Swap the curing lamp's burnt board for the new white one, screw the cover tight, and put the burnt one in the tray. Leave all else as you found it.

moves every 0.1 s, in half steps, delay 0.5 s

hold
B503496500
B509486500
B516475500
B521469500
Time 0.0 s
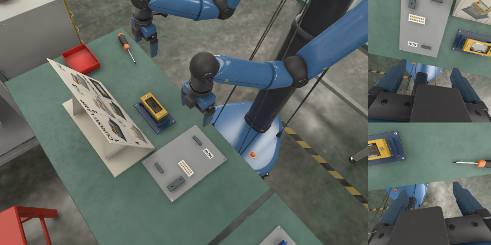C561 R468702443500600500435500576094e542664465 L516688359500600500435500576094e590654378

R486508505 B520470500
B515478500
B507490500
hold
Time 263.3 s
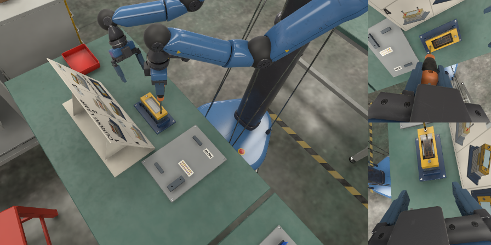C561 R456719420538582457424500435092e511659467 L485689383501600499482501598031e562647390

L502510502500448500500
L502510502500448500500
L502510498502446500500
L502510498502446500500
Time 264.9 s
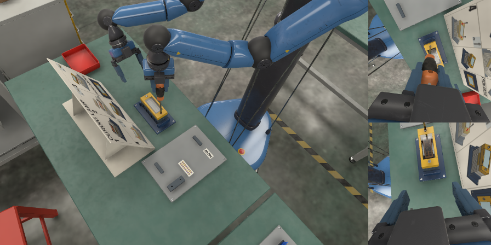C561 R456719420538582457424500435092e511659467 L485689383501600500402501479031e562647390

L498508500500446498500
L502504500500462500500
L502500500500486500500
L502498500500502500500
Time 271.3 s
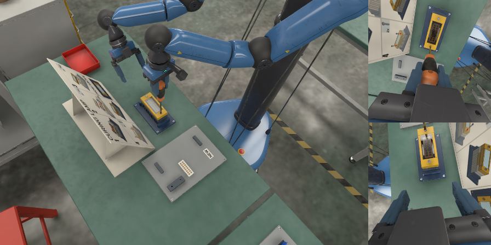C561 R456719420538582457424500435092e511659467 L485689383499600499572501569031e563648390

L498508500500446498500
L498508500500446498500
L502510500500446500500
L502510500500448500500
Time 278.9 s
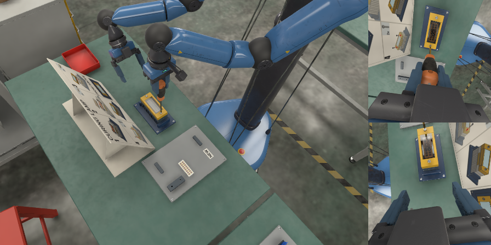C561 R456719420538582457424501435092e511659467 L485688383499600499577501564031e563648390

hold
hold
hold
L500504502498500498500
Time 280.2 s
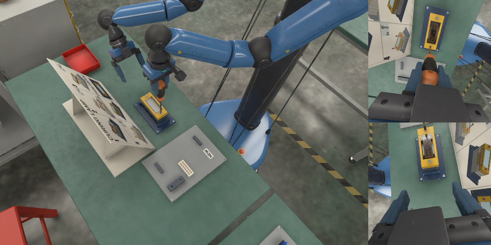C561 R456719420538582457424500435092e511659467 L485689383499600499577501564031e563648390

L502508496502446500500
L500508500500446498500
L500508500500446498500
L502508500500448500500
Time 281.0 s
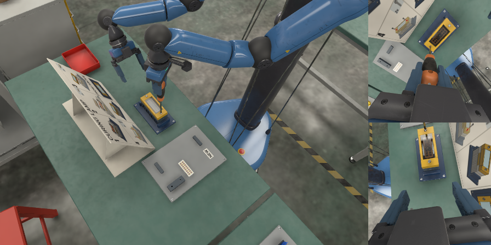C561 R456719420538582457424500435092e511659467 L485689383500600499526501597031e563648390

L502510500500448500500
L502510500500446500500
L502508500500446500500
L502508500500446500500
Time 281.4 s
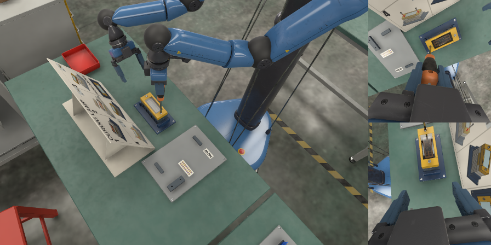C561 R456719420538582457424500435092e511659467 L485689383500600499486501599031e562647390

L500508500500448498500
L498510500500448498500
L502510500500446500500
L502508500500446500500
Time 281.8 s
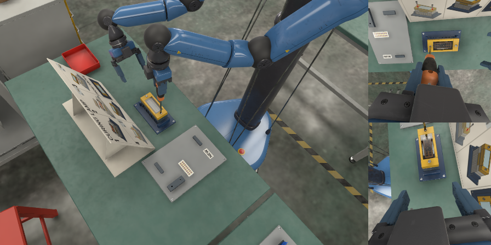C561 R456719420538582457424500435092e511659467 L485689383500600499448501586031e563648390

L502508500500448500500
L502510500500448500500
L502510500500446500500
L502508498502446500500
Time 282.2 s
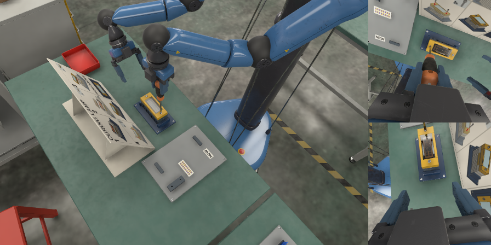C561 R456719420538582457424500435092e511659467 L485689383501600499419501559031e562647390

L502508498502446500500
L502510500500446500500
L502510500500448500500
L498510500500448498500
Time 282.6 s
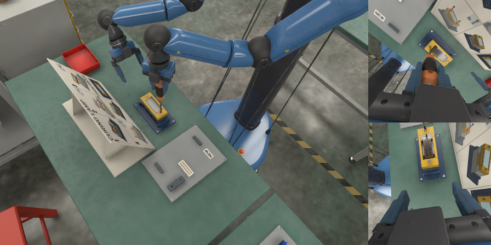C561 R456719420538582457424500435092e511659467 L485689383501600500403501523031e562647390

L498508500500446498500
L502508500500446500500
L502510500500448500500
L502510500500448500500
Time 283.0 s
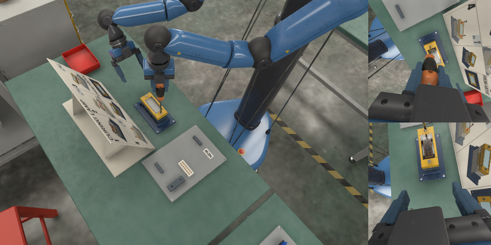C561 R456719420538582457424500435092e511659467 L485689383500600501401500483031e563648390

L502504500500460500500
L502498500500486500500
L502496500500502500500
L500496500500508498500
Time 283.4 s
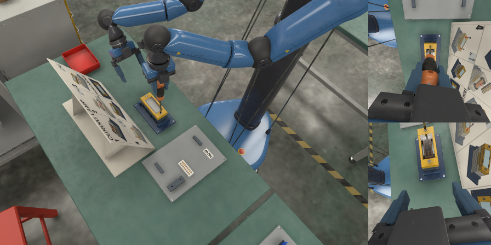C561 R456719420538582457424500435092e511659467 L485689383501600501416501446031e562647390

L500496500500508498500
hold
L502494500
L500494500
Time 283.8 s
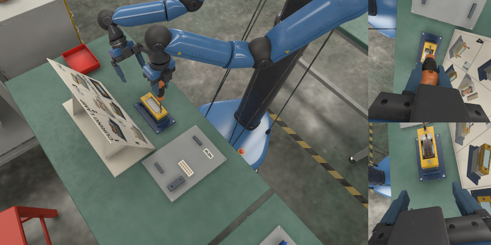C561 R456719420538582457424501435092e511659467 L485689383500600501425501434031e563648390

L500494500
L500498500
hold
hold
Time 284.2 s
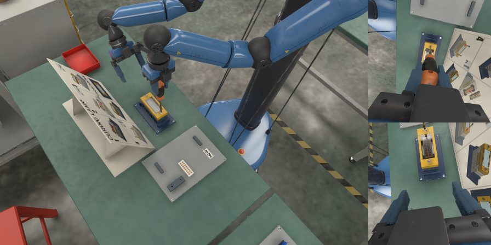C561 R456719420538582457424500435092e511659467 L485688383501600501423501436031e562647390

hold
hold
hold
hold
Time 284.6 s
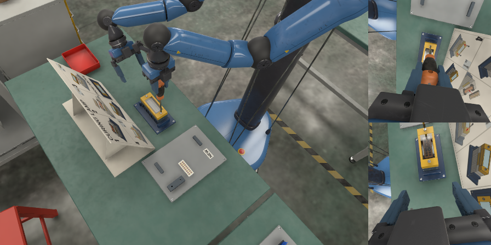C561 R456719420538582457424501435092e511659467 L485687383501600501423501436031e562647390

hold
L502500500500520500500
L502500500500554500500
L500498500500576500500
L500498500500582500500
L502498500500582500500
L502500502500582500500
L502500502500584500500
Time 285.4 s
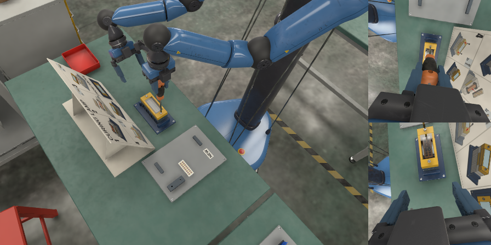C561 R456719420538582457424501435092e511659467 L485688383501600501412501452031e562647390

L502498500500584500500
L500498500500584500500
L500498498500582500500
L500498498500582500500
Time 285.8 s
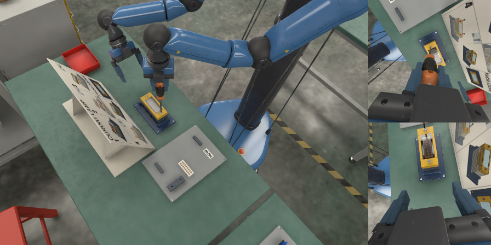C561 R456719420538582457424501435092e511659467 L485688383501600500401501513031e562647390

L500500500500584500500
L500500500500584500500
L500498500500584500500
L500498500500584500500
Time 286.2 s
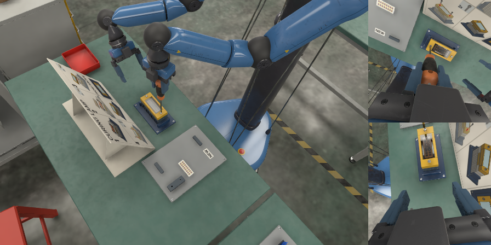C561 R456719420538582457424501435092e511659467 L485687383501600500429501570031e562647390

L500498500500582500500
L500498500500582500500
L500500502498584500500
L500500502498584500500
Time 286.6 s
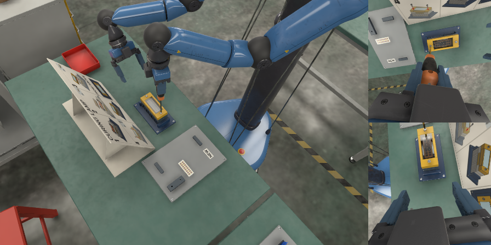C561 R456719420538582457424501435092e511659467 L485688383501600499485501599031e562647390

L502498500500584500500
L502498500500564500500
L500500500500530500500
hold
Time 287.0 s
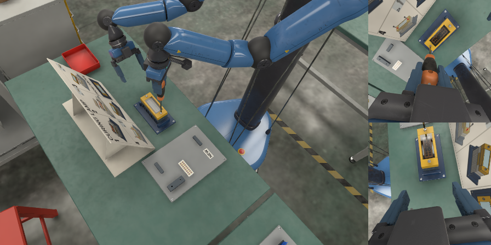C561 R456719420538582457424501435092e511659467 L485688383500600499547501588031e563648390

hold
hold
hold
hold
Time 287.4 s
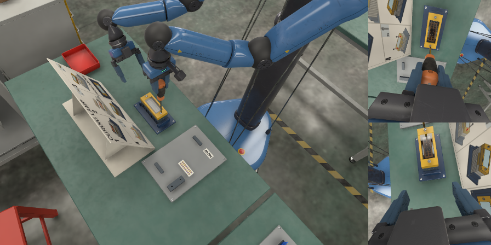C561 R456719420538582457424501435092e511659467 L485688383499600499581501558031e563648390

hold
L500498502
hold
hold
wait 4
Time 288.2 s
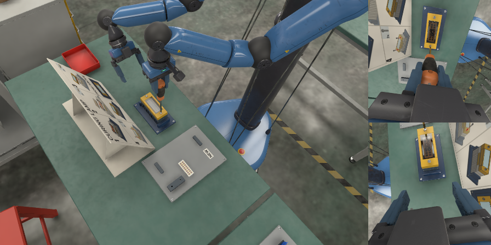C561 R456719420538582457424501435092e511659467 L485688383499600499581501558031e563648390

hold
hold
L500502500
L500504500
L500506500
L502506500
L502504500
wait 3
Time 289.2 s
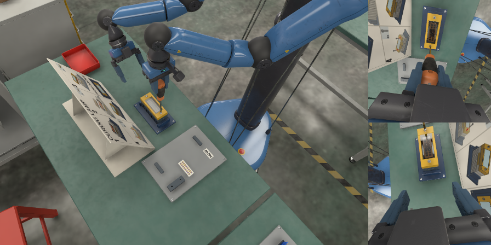C561 R456719420538582457424501435092e511659467 L485688383499600499581501558031e563648390

L500506500
hold
L502504500
L502504500
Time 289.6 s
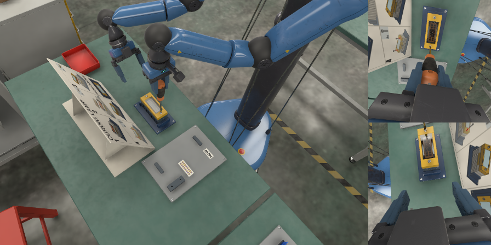C561 R456719420538582457424500435092e511659467 L485689383499600499581501559031e563648390

L502506500
hold
L500508500
L502508500500488500500
L502508500500468500500
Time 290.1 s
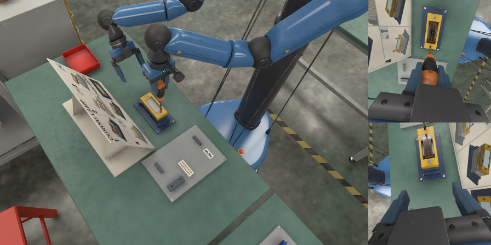C561 R456719420538582457424500435092e511659467 L485689383499600499581501559031e563648390

L502508500500452500500
L502508498502448500500
L502508498502448500500
L498508500500446498500
L498508500500446498500
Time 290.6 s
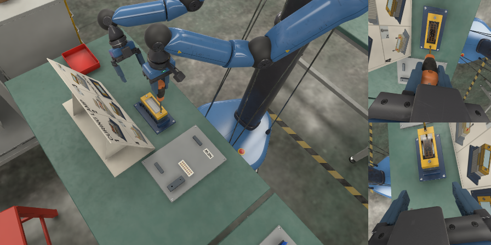C561 R456719420538582457424500435092e511659467 L485689383499600499577502564031e563648390

L502508500500448500500
L502510500500448500500
L502510500500446500500
L502508500500446500500
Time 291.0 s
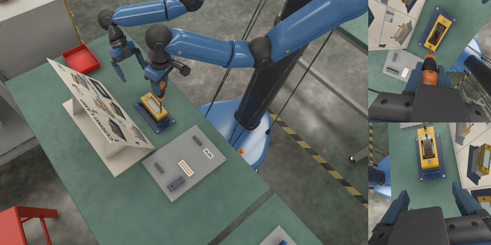C561 R456719420538582457424500435092e511659467 L485689383499600499547501588031e562647390

L502508500500448500500
L502510500500448500500
L502510500500446500500
L502508500500446500500
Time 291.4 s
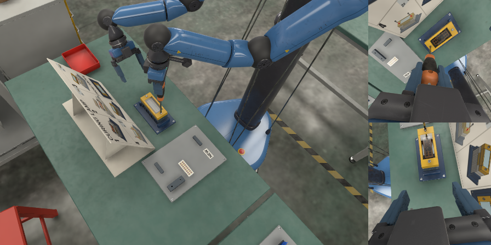C561 R456719420538582457424500435092e511659467 L485689383500600499508501600031e562647390

L502510498502448500500
L502510498502448500500
L502510502500446500500
L502508502500446500500
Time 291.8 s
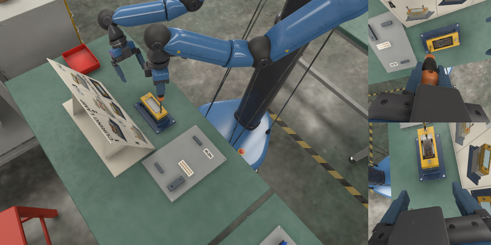C561 R456719420538582457424500435092e511659467 L485689383501600499469501595031e562647390

L502510502500448500500
L498510498502448498500
L498508498502446498500
L502510500500446500500
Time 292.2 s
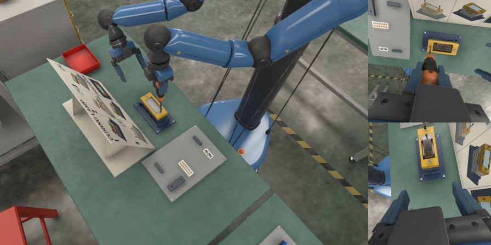C561 R456719420538582457424500435092e511659467 L485689383501600500434501575031e562647390

L502510500500448500500
L502508500500448500500
L502510500500446500500
L502510500500446500500
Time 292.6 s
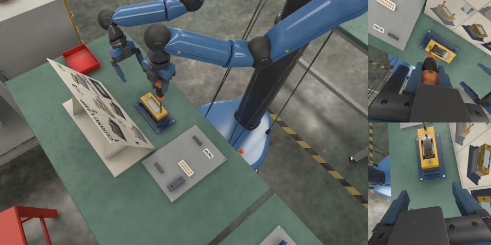C561 R457718420537582457424500435092e511659467 L485689383501600500410501544031e562647390

L502508500500446500500
L502510500500448500500
L502510500500448500500
L502510500500446500500
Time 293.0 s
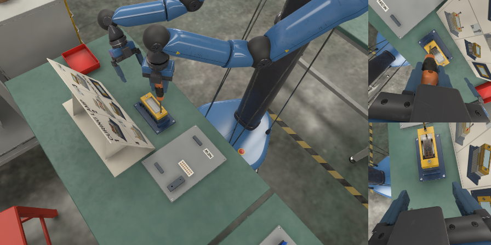C561 R456719420538582457424500435092e511659467 L485689383501600500400501505031e562647390

L502508500500446500500
L502504500500462500500
L502498500
L498498500500502498500
